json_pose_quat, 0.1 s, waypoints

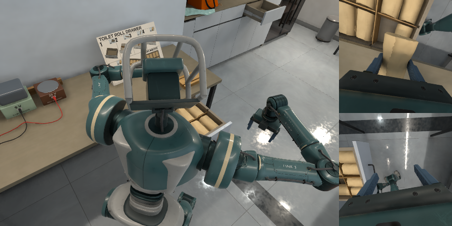R 386 -367 942, 8 -3 -100, -34 -94 0, 98. L 431 143 900, 0 0 -100, -89 46 0, 63. Base. Camera -387 -147 1727, 66 20 -72, 35 -93 7
{"right": {"position": [0.386, -0.367, 0.942], "rotation": [0.008, 0.984, -0.175, 0.041], "gripper": 0.098}, "left": {"position": [0.431, 0.143, 0.900], "rotation": [0.000, 0.519, -0.855, -0.003], "gripper": 0.063}, "base": [0.000, 0.000, 0.000]}

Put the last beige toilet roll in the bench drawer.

{"left": {"position": [0.441, 0.122, 0.898], "rotation": [0.000, 0.531, -0.847, 0.000], "gripper": 0.061}}
